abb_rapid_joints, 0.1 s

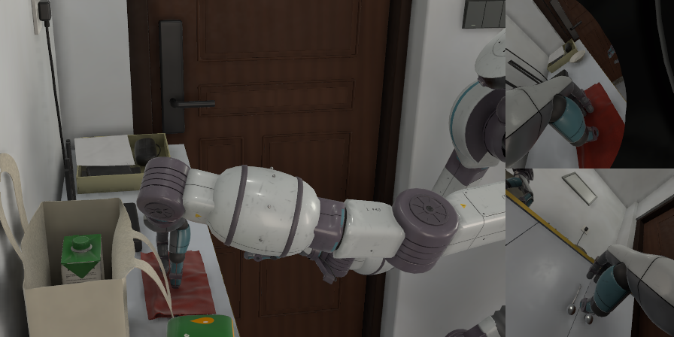R joints 34 29 -25 118 99 43 -87, 738 -216 805, 95 -17 -27, 27 -4 96, 48, tips 21 24 153, 30 92 154, 6 93 154. L joints 123 23 -65 36 105 -93 -72, 960 204 983, 0 1 -100, -3 100 1, 36, tips 21 -30 153, 30 -86 154, 6 -87 154. Torso joints 309. Camera 1044 1404 1679, -18 -91 -37, -98 19 1
T_ROB_R: MoveAbsJ [34.5,28.8,-25.1,117.7,98.7,43.4,-86.5], vmax, fine, tool0;
T_ROB_R: g_MoveTo 48.1;
T_ROB_R: Set_thumb [21.4,23.8,153.2];
T_ROB_R: Set_index [29.8,92.0,154.4];
T_ROB_R: Set_middle [5.9,92.7,154.4];
T_ROB_L: MoveAbsJ [123.3,22.8,-64.8,36.4,104.7,-93.4,-72.4], vmax, fine, tool0;
T_ROB_L: g_MoveTo 35.6;
T_ROB_L: Set_thumb [21.2,-30.1,153.0];
T_ROB_L: Set_index [29.6,-85.7,154.3];
T_ROB_L: Set_middle [5.7,-86.5,154.5];
Set_torso [308.8];

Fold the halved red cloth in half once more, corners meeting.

T_ROB_R: MoveAbsJ [34.5,28.7,-25.1,117.6,99.1,43.3,-86.6], vmax, fine, tool0;
T_ROB_R: g_MoveTo 48.2;
T_ROB_R: Set_thumb [21.4,23.6,153.4];
T_ROB_R: Set_index [29.8,91.8,154.5];
T_ROB_R: Set_middle [5.9,92.5,154.0];
T_ROB_L: g_MoveTo 35.9;
T_ROB_L: Set_thumb [21.4,-30.2,153.1];
T_ROB_L: Set_index [29.5,-85.3,154.3];
T_ROB_L: Set_middle [5.8,-86.6,154.4];
